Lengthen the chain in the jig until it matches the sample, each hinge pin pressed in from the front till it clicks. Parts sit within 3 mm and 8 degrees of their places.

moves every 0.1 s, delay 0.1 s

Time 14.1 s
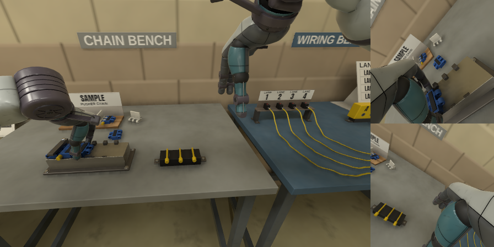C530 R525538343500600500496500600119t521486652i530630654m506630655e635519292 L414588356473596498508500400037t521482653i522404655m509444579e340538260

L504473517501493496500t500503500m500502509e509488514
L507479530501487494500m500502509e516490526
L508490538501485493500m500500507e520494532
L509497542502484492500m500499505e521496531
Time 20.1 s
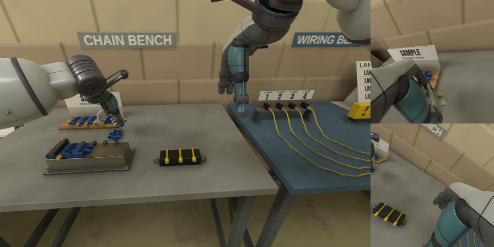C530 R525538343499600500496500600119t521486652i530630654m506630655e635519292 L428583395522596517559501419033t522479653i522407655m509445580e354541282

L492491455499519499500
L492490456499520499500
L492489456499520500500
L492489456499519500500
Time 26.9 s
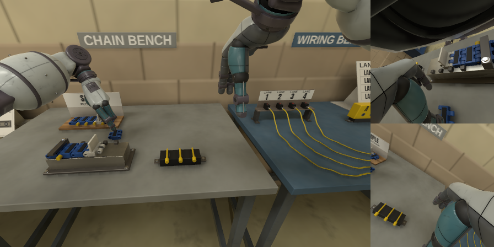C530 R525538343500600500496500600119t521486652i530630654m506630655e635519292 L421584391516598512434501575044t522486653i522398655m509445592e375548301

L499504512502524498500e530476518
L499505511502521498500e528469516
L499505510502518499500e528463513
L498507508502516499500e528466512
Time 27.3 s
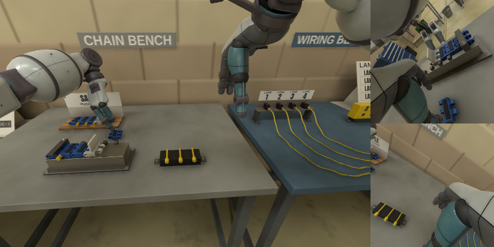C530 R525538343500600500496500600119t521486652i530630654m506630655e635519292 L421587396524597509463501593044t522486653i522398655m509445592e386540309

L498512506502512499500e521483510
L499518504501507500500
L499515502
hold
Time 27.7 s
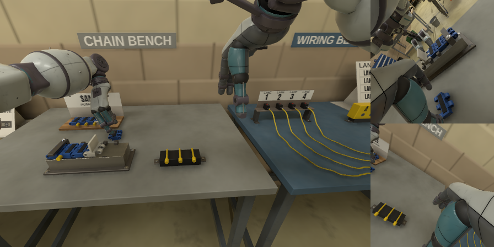C530 R525538343500600500496500600119t521486652i530630654m506630655e635519292 L421593398527596506477500597044t522486653i522398655m509445592e395533313

hold
hold
hold
hold
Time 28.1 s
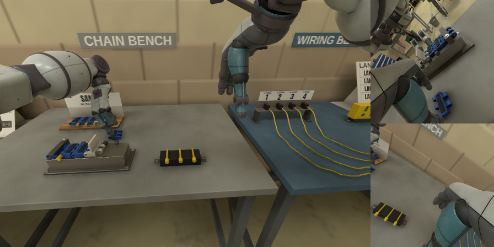C530 R525538343500600500496500600119t521486652i530630654m506630655e635519292 L421593398527596507477500597044t522486653i522398655m509445592e395534313

L500510500500501500500
L501519499
L502522499500501500500
L502517500500501500500
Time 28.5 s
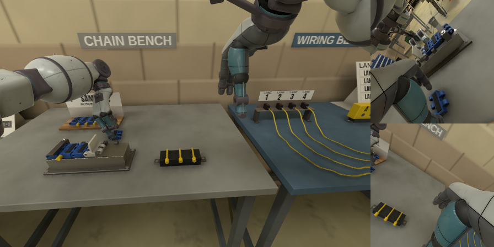C530 R525538343500600500496500600119t521486652i530630654m506630655e635519292 L421598397527596506478500598044t522486653i522398655m509445592e395536313

L501509500
hold
L500503500
hold
Lt500498500i500502500
L499501501t500495500i500505500
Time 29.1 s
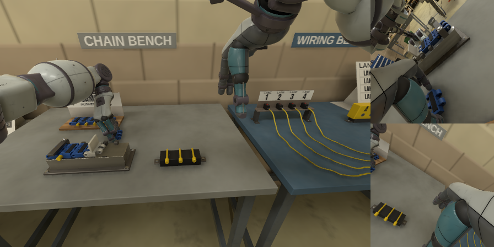C530 R525538343500600500496500600119t521486652i530630654m506630655e635519292 L422601397527596506479500598043t521486653i521399655m509445592e395538314

L498500501
L498499501t500495500i500505500
Lt500496500i500505500
Lt500496500i501505500
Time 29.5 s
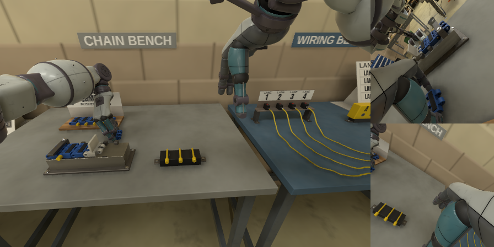C530 R525538343500600500496500600119t521486652i530630654m506630655e635519292 L421601398527596506479500598036t521481653i521404655m509445592e395538314

Lt500499500i500502500
Lt501494499i501507499m500500498
L500498500t501488498i501512498m500501496
L500487500t501486498i502513498e501491500
L501473499500498500500t501485498i502514498m500500496e499483498
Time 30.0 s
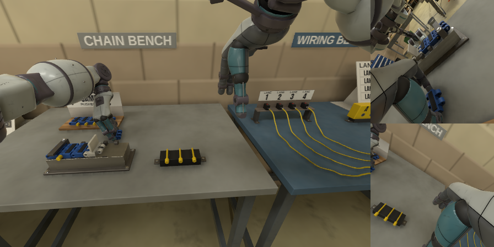C530 R525538343500600500496500600119t521486652i530630654m506630655e635519292 L421601398527596506479500598033t522480653i521406654m509446590e395538313

L502459496500492500500m500500496e489478492
L503453491500485500500m500500496e476476484
L503457488500479500500m500500496e466477477
L505464487500475499500e463479474
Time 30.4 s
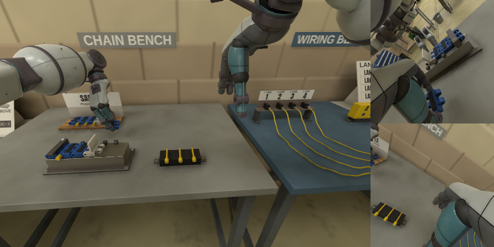C530 R525538343499600500496500600119t521486652i530630654m506630655e634519292 L422585396525596509468500595032t522479653i522406654m509446585e390529310

L506473487500474498500m500500496
L506478487500474498500
L506488487500473498500
L506495487500473498500m500499498
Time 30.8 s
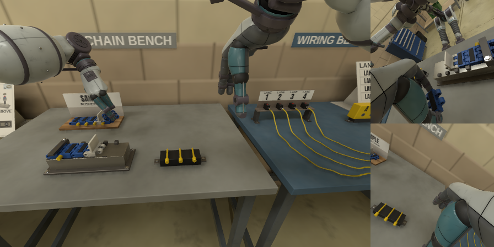C530 R525538343499600500496500600119t521486652i530630654m506630655e635519292 L424573391520596518436499577033t522479653i522406654m509446581e375522299

L506499487500474498500e465507470
L506499487501474498500e467504469
L506500487501473499500
L506499487500473499500
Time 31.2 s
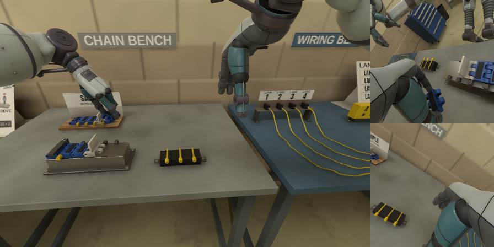C530 R525538343499600500496500600119t521486652i530630654m506630655e635519292 L427572386512596524412499547033t522479653i522406654m509445579e361522286

L507500487500474498500
L507500488501474498500e480494472
L506500488501473499500e482494473
L506500488501473499500e483499475
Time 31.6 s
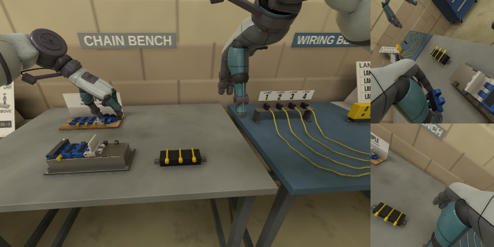C530 R525538343499600500496500600119t521486652i530630654m506630655e635519292 L429572381502596527400499510033t522479653i522406654m509445579e352520274

L507500488501474499500e485504479
L507500488501474499500e487506482
L507500488501474499500e489507485
L507500489501474499500e492508490
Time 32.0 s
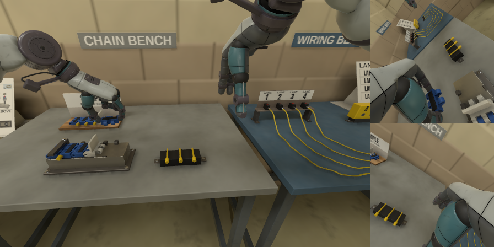C530 R525538343500600500496500600119t521486652i530630654m506630655e635519292 L431572376491596526404499471033t522479653i522406654m509445579e346520266

L507500489501474499500e495507494
L507500489501473500500e497502496
L507499489501473500500e500500500
L508499489500474500500e503499505
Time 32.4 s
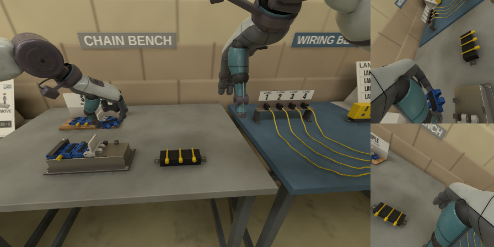C530 R525538343500600500496500600119t521486652i530630654m506630655e635519292 L434572371483596521422500437033t522479653i522406654m509445579e344523262

L507500489500474500500e505496507
L507500489500474500500e507492509
L506500489500474500500e511488512
L507499489500474500500
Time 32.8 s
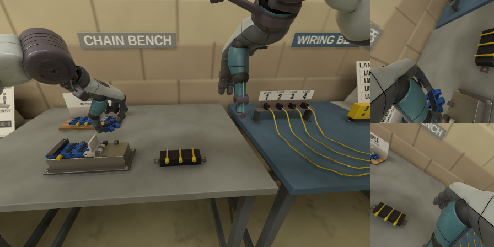C530 R525538343500600500496500600119t521486652i530630654m506630655e635519292 L436572366476596513451500413033t522479653i522406654m509445579e346521265

L507500489500473501500
L506502489500474501500e515500522
L500510491500476501500
L494521491499479501500
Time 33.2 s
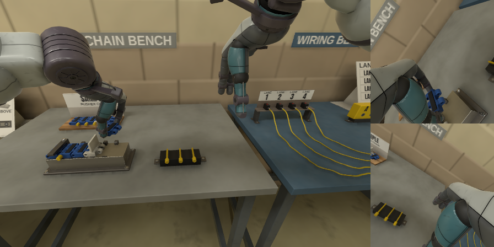C530 R525538343500600500496500600119t521486652i530630654m506630655e635519292 L439572361473596504488501401033t522479653i522406654m509445579e351518272

L490524494499487501500
L489522497
L492514499
hold
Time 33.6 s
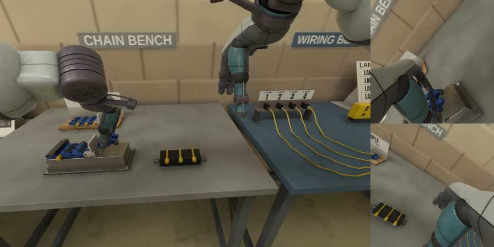C530 R525538343500600500496500600119t521486652i530630654m506630655e635519292 L435580358473596498508500400033t522479653i522406654m509445579e352522274

hold
hold
L499501499
L498503499
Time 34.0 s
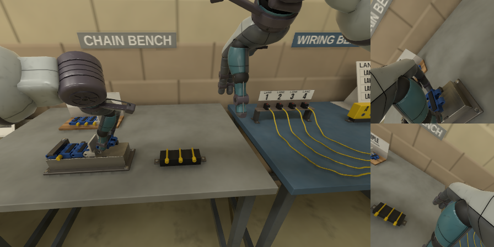C530 R525538343500600500496500600119t521486652i530630654m506630655e635519292 L435581358472596498507500400033t522479653i522406654m509445579e351523274

L497505499500499500500
L498505500
L498505500
L499505500
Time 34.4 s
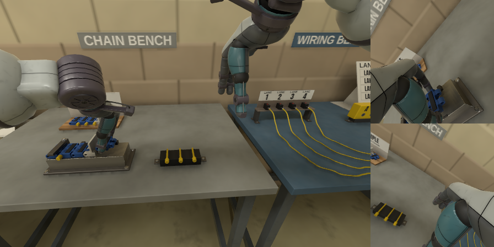C530 R525538343500600500496500600119t521486652i530630654m506630655e635519292 L434583358472596498508500400033t522479653i522406654m509445579e351523274

L499505499
L500505500
L500505500
L500505500
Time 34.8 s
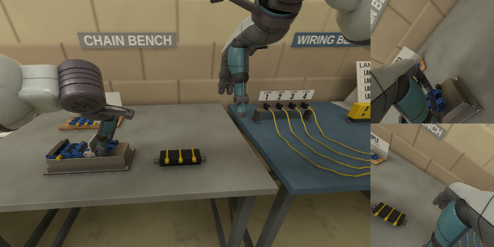C530 R525538343500600500496500600119t521486652i530630654m506630655e635519292 L433585358472596498508500400033t522479653i522406654m509445579e351525274

L499505500e499500499
L498505501e501499500
L499505501
L499505500
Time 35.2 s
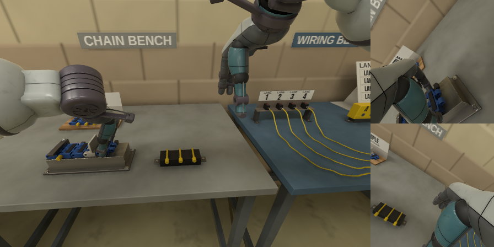C530 R525538343500600500496500600119t521486652i530630654m506630655e635519292 L433588358472596498508500400033t522479653i522406654m509445579e350525274

L499504500
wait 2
Rm500499500
Ri497500500m500482500
Ri494500500m500450485
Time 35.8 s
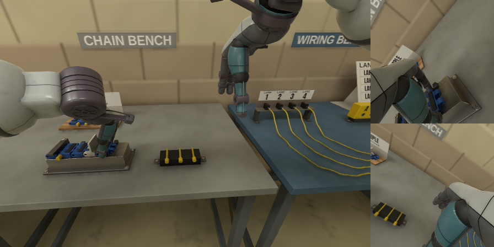C530 R525538343500600500496500600119t521486652i530630654m506630654e635519292 L433588358473596498508500400033t522479653i522406654m509445579e350525274

Ri493500499m502434457
Rm503450443
Rm503478458
Ri499500500
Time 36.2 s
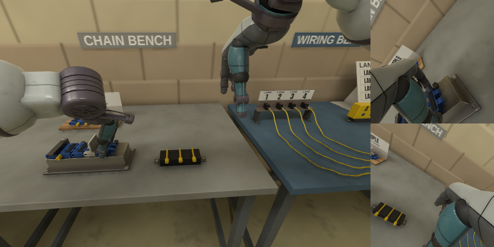C530 R525538343500600500496500600088t521486652i523629653m508560612e635519292 L433588358473596498508500400033t522479653i522406654m509445579e350525274

Rm500499495
hold
hold
R497506502498506500500t500502501i500492502 Lt502489499i501510499m500499500
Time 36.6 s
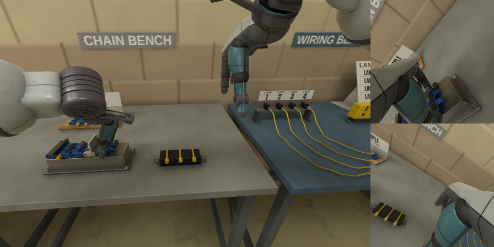C530 R525538343500600500496500600085t521486652i522629653m508555593e635519292 L433588358473596498508500400033t522479653i522406654m509445579e350525274

R494512504497512499500t500505501i500488502 L500502500t500496500i500504500m500499500
R491519506496518499500t500508501i500487501 L499502501t500501500i501500500m500501500
R490522506495522500500t500510501i500489500e477493518 Li501500500m500501500
R490524506494523500500t500511501i500490500e477484514 Lt500501500i500499500
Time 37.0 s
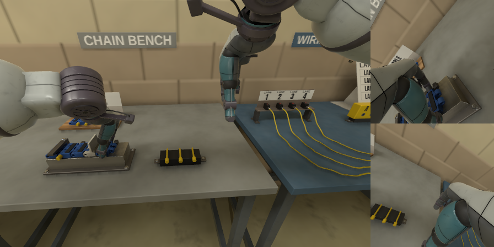C530 R523544344499600495516505599073t522492653i522615655m508555593e630518296 L433588358472596498508500400035t521481653i522406654m509445579e350525274

R490523506494524500500i500490500e477480512 L500499500
R490523506494524501500i500490500e477479510 L500488500t500502500i499496500
R490523507494524501500t500502498i500490500e477484511 L498475500t500505500i500493500m500500504
R491524506494524502500t500506499i500490500e478489511 L490465498500505499500t500504500i500495500m500500507
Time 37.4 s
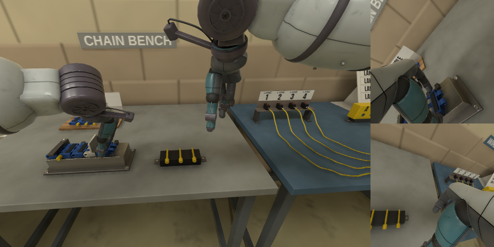C530 R518554347495599487549514586056t522502654i522602655m508555593e621512302 L433585358472596498508500400038t521483653i521403654m509445579e351525273

R491524506495524502500t500509500i500489500e479490510 L478463497500511497500m500499509
R491522505495524503500t500510500i501489500e481495510 L463475496500517496500m500500508
R490523505495524503500t500511500i501489500e484502511 L452491495499522495500m500501506
R490524505496524504500t500511500i501489500 L446500496498525494500m500501504
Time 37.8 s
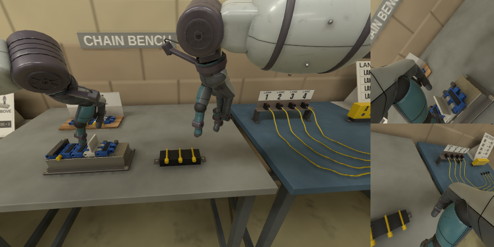C530 R514563349485597482575523562039t522512653i522588655m508555593e612508306 L422573357476597502490500401043t521486653i521399655m509445589e343524261

R491525506496524504500t499511500i500495500e487503509 L446501496498526494500
R492524505496524505500t499511500i500495500e489497505 L447501496498526494500
R492523504497524505500t500511500e492501505 L447500496498525494500
R493526504498523505500t500511500e495512507 L446501496497525495500
